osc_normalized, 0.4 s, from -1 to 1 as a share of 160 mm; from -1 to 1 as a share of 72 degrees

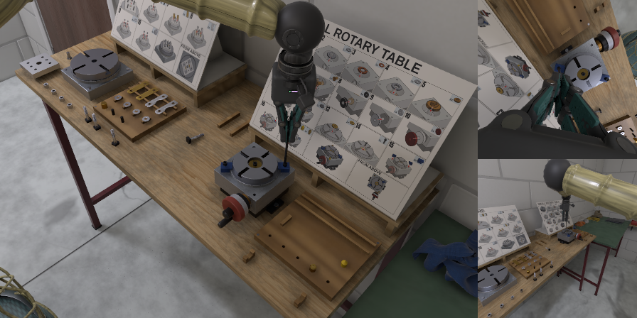R 768 -580 1044, 0 0 -100, -60 80 0, 4. Base. Camera 181 -946 1650, 53 45 -71, 65 -76 0

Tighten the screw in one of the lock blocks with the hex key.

[-0.043, 0.032, -0.002, 0.002, 0.000, 0.425, 1.00, 0.000, 0.000, 0.000]
